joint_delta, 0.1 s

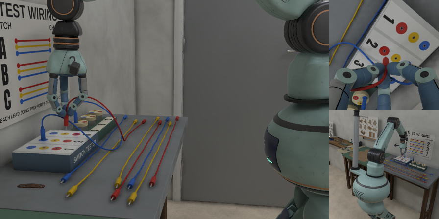R joints -11 39 81 -3 50 8, 572 111 124, 5 0 -100, 100 8 5, 0, tips 0 -7 146, 10 7 146, -5 3 144. Torso joints 278. Base. Camera 224 885 308, 13 -97 -22, -99 -14 0

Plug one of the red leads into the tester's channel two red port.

R500502502499495501499t500509495i489492493m509495494 B500500500
